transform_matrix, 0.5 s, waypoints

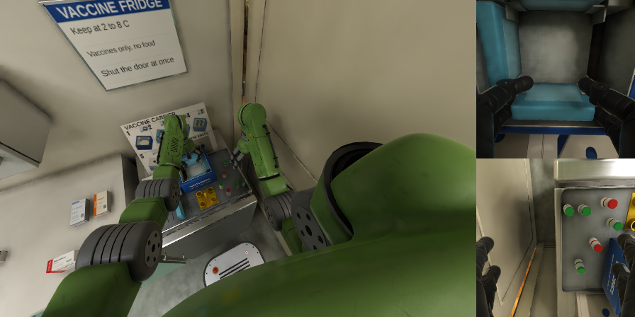R 445 -250 1055, 0 0 -100, 0 100 0, 126, tips 18 -74 147, 18 74 147, -18 74 147, -18 -74 147. L 634 -10 951, 0 0 -100, 0 100 0, 47, tips 18 31 147, 18 -32 147, -18 -56 147, -18 51 147. Base. Camera 99 -33 1659, 50 -25 -83, -44 -90 0
right matrix: -1.000 0.000 -0.002 0.445 0.000 1.000 0.001 -0.250 0.002 0.001 -1.000 1.055; gripper: 0.126; thumb: 0.018 -0.074 0.147; index: 0.018 0.074 0.147; middle: -0.018 0.074 0.147; ring: -0.018 -0.074 0.147
left matrix: -1.000 0.001 -0.005 0.634 0.001 1.000 0.004 -0.010 0.005 0.004 -1.000 0.951; gripper: 0.047; thumb: 0.018 0.031 0.147; index: 0.018 -0.032 0.147; middle: -0.018 -0.056 0.147; ring: -0.018 0.051 0.147
base: 0.000 0.000 0.000

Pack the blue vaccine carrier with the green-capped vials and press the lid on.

right matrix: -1.000 0.000 -0.002 0.445 0.000 1.000 0.002 -0.250 0.002 0.002 -1.000 1.055
left matrix: -1.000 0.000 0.003 0.634 0.000 1.000 0.001 -0.010 -0.003 0.001 -1.000 0.945; gripper: 0.046; thumb: 0.018 0.030 0.147; middle: -0.018 -0.037 0.148; ring: -0.018 0.031 0.146
